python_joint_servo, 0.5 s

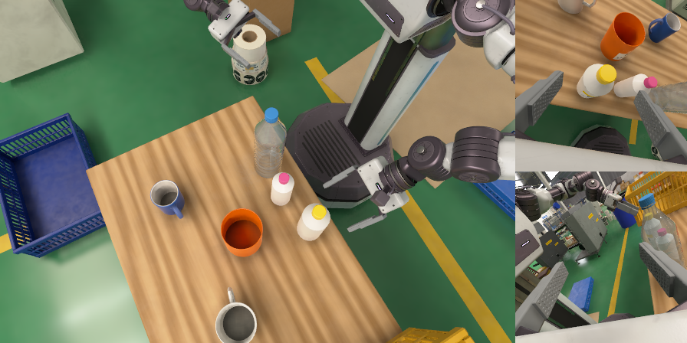R joints 46 49 -46 101 -59 51 -123, 411 -78 305, -31 95 -7, 91 27 -30, 104. L joints 47 93 -59 137 -42 -26 -55, 434 363 226, 63 -14 -76, -1 -99 17, 104. Torso joints 715. Camera 719 476 996, -18 -34 -92, -88 47 0
right.servo_j([0.805, 0.852, -0.800, 1.758, -1.026, 0.896, -2.150])
right.gripper.move(0.104)
left.servo_j([0.818, 1.629, -1.037, 2.395, -0.733, -0.452, -0.957])
left.gripper.move(0.104)
torso.move(0.715)

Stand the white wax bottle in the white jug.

left.servo_j([0.805, 1.592, -1.038, 2.399, -0.707, -0.512, -1.206])
